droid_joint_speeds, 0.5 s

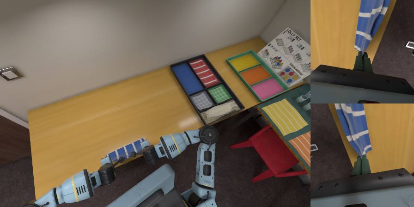R joints 142 37 -101 129 -103 81 4, 469 -123 906, 42 0 -91, 91 -1 42, 3. L joints 149 32 -108 127 -100 75 6, 471 106 907, 42 -1 -91, -91 1 -42, 3. Torso joints 316. Base. Camera 253 -52 1943, 41 -22 -89, -41 -91 4

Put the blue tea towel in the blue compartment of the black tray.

[0.06, -0.05, 0.15, -0.43, 0.49, 0.11, -0.43, 0.98, 0.03, -0.03, 0.16, -0.43, 0.51, 0.13, -0.49, 0.98, 0.000, 0.000, 0.000, 0.000]
